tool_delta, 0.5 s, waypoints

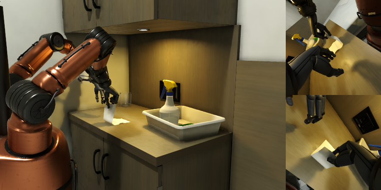R -172 291 1302, -15 98 -10, 79 18 59, 0, tips 13 33 104, 14 46 104, 5 37 57, -8 35 51. L -244 289 1439, 0 100 0, -67 0 75, 44, tips 12 -11 105, 18 -68 105, 4 -68 105, -10 -68 102. Camera 381, 0 17 98, 100 1 0

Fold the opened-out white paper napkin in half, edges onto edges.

R499565527529500500501t500501500i500499500m500500500r500500500 L500500500500500500501t500500500i500500500m500501500r500500500
